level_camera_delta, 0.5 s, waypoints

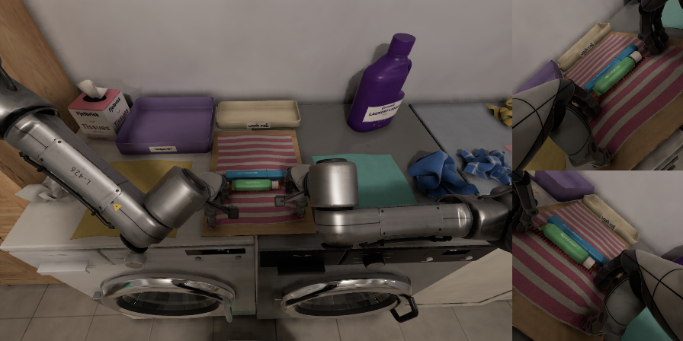R 98 529 357, 0 100 -1, -12 1 99, 59, tips 12 14 134, 25 89 136, 7 89 135, -11 89 132. L -95 530 335, 0 100 -1, -12 -1 -99, 63, tips 12 -11 134, 25 -90 135, 7 -91 135, -11 -91 131. Base. Head 0 49. Camera 553, 0 75 66, 100 0 0

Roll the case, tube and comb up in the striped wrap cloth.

R500506500500500500502t500499499i500500500m500500500r500500500 L499504499500500500501t500500500i500499500m500500500r500500500 B500500500
